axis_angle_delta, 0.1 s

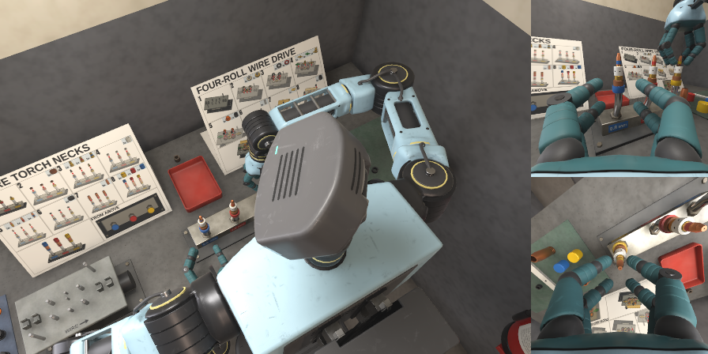R 370 -65 176, 0 0 -100, 46 89 0, 18, tips 19 -17 131, 19 17 131, -19 17 131, -19 -17 131. L 290 151 120, 90 -38 22, -39 -92 0, 42, tips 19 29 131, 19 -30 132, -19 -29 131, -19 29 131. Base. Camera -88 165 1079, 45 -23 -86, -49 -87 -2

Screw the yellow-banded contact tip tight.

right position: -0.1 -0.1 0.0; gripper: 1.3; thumb: 0.0 0.4 0.1; index: 0.0 -0.5 0.0; middle: 0.0 -0.4 0.1; ring: 0.0 0.4 0.1
left position: 0.0 0.0 0.0; gripper: 4.2; thumb: 0.0 0.0 0.0; index: 0.0 0.0 0.0; middle: 0.0 0.0 0.0; ring: 0.0 0.0 0.0
base: 0.0 0.0 0.0
